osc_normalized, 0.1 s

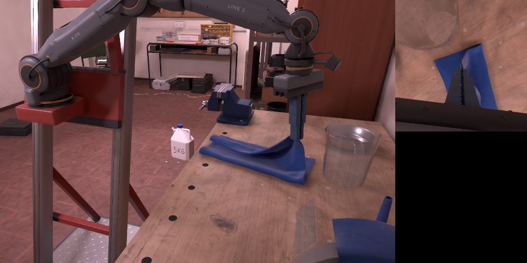R 26 800 988, 1 10 -100, 76 -65 -6, 3. Camera 762 771 1301, -87 -30 -40, -32 95 -1

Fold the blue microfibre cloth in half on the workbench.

[-0.071, 0.059, -0.078, 0.017, 0.007, 0.000, 0.99]
